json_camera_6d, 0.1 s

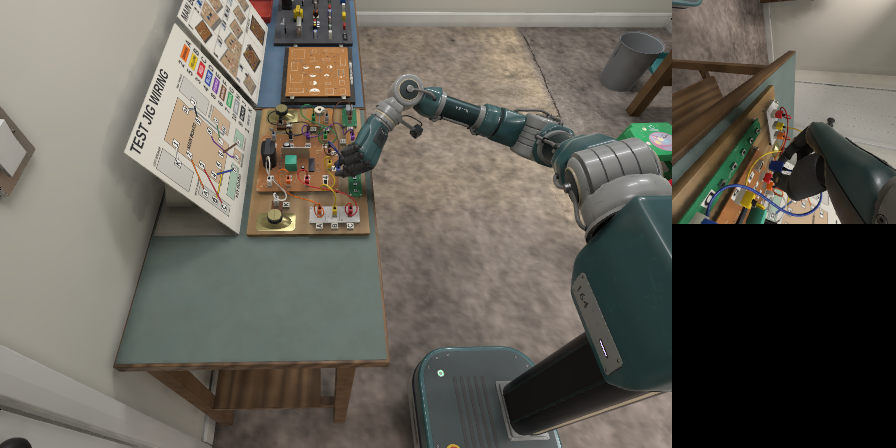R 9 -130 937, -80 35 48, 2 82 -57, 4, tips 15 33 124, 16 58 125, 6 45 63, -10 42 56, -22 42 51. Base. Camera 1550, 1 -57 -82
{"arm": {"position": [0.009, -0.130, 0.937], "rotation": [0.596, 0.446, 0.668, 0.023, 0.822, -0.569], "gripper": 0.004, "thumb": [0.015, 0.033, 0.124], "index": [0.016, 0.058, 0.125], "middle": [0.006, 0.045, 0.063], "ring": [-0.010, 0.042, 0.056], "little": [-0.022, 0.042, 0.051]}, "base": [0.000, 0.000, 0.000]}

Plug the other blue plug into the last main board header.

{"arm": {"position": [0.004, -0.128, 0.940], "rotation": [0.596, 0.446, 0.668, 0.022, 0.822, -0.569], "gripper": 0.000, "thumb": [0.016, 0.046, 0.120], "index": [0.018, 0.045, 0.121], "middle": [0.006, 0.045, 0.063], "ring": [-0.010, 0.042, 0.056], "little": [-0.021, 0.042, 0.051]}, "base": [0.000, 0.000, 0.000]}
